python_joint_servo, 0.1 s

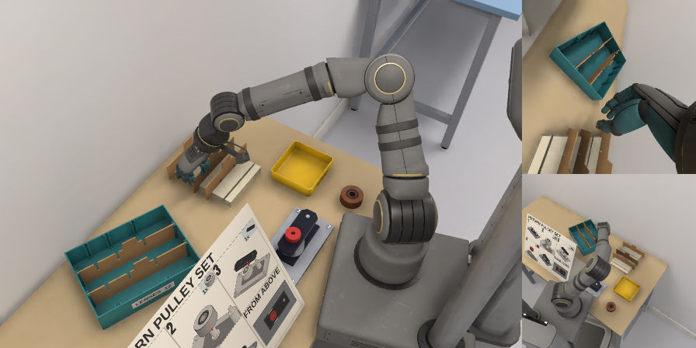R joints 71 41 78 107 -49 42 -22, 509 -56 1021, 1 -33 -94, 75 63 -21, 13, tips 13 27 105, 17 52 105, 3 52 105. Torso joints 594. Base. Camera 170 670 1981, 16 -62 -77, -96 -27 1
arm.servo_j([1.245, 0.721, 1.369, 1.864, -0.855, 0.734, -0.385])
arm.gripper.move(0.013)
arm.move_thumb(0.013, 0.027, 0.105)
arm.move_index(0.017, 0.052, 0.105)
arm.move_middle(0.003, 0.052, 0.105)
torso.move(0.594)
base.move(0.000, 0.000, 0.000)

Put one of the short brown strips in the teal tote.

arm.servo_j([1.276, 0.654, 1.329, 1.902, -0.876, 0.663, -0.209])
arm.move_thumb(0.012, 0.026, 0.105)
arm.move_index(0.018, 0.052, 0.105)
